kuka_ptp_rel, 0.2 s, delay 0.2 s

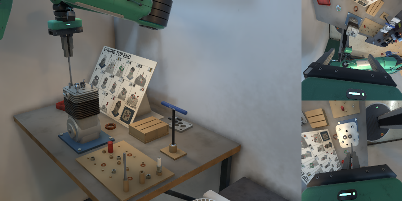R joints 69 27 -85 126 72 -96 20, 394 -49 331, 0 0 -100, -97 24 0, 6. L joints 112 -3 -119 51 -27 103 -135, 603 -60 558, -55 -7 -83, -1 -100 9, 110. Torso joints 821. Base. Camera -347 -987 610, 74 56 -38, 60 -80 -1

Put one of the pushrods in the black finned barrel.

R: PTP_REL {A1 -0.21, A2 -0.07, A3 -0.19, A4 -0.13, A5 -0.33, A6 0.14, A7 -0.03}
R: GRIP(7.1)
